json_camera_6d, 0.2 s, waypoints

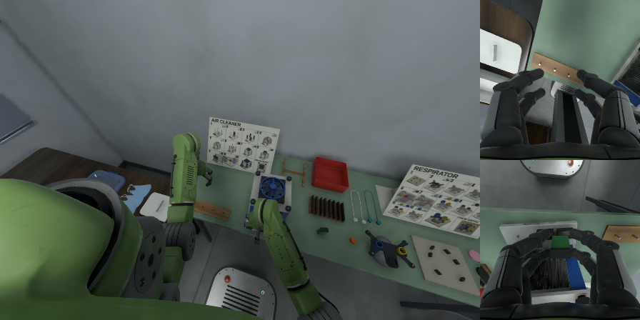R 76 294 756, -4 51 86, -98 -20 7, 29, tips 18 -22 147, 18 22 147, -18 24 147, -18 -24 147. L -188 101 783, 0 62 79, 100 -6 5, 51, tips 18 33 147, 18 -33 147, -18 -33 147, -18 33 146. Base. Head 17 52. Camera 887, 0 -62 -78
{"right": {"position": [0.076, 0.294, 0.756], "rotation": [-0.212, 0.839, -0.502, -0.976, -0.203, 0.073], "gripper": 0.029, "thumb": [0.018, -0.022, 0.147], "index": [0.018, 0.022, 0.147], "middle": [-0.018, 0.024, 0.147], "ring": [-0.018, -0.024, 0.147]}, "left": {"position": [-0.188, 0.101, 0.783], "rotation": [-0.084, -0.783, 0.616, 0.996, -0.064, 0.054], "gripper": 0.051, "thumb": [0.018, 0.033, 0.147], "index": [0.018, -0.033, 0.147], "middle": [-0.018, -0.033, 0.147], "ring": [-0.018, 0.033, 0.146]}, "base": [0.000, 0.000, 0.000], "head": [0.300, 0.901]}

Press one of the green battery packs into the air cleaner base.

{"right": {"position": [0.061, 0.300, 0.771], "rotation": [-0.215, 0.846, -0.489, -0.975, -0.213, 0.059], "gripper": 0.029, "thumb": [0.018, -0.022, 0.146], "index": [0.018, 0.022, 0.147], "middle": [-0.018, 0.014, 0.144], "ring": [-0.018, -0.013, 0.144]}, "left": {"position": [-0.188, 0.101, 0.783], "rotation": [-0.084, -0.783, 0.616, 0.996, -0.065, 0.054], "gripper": 0.051, "thumb": [0.018, 0.033, 0.147], "index": [0.018, -0.033, 0.147], "middle": [-0.018, -0.033, 0.147], "ring": [-0.018, 0.034, 0.147]}, "base": [0.000, 0.000, 0.000], "head": [0.300, 0.901]}
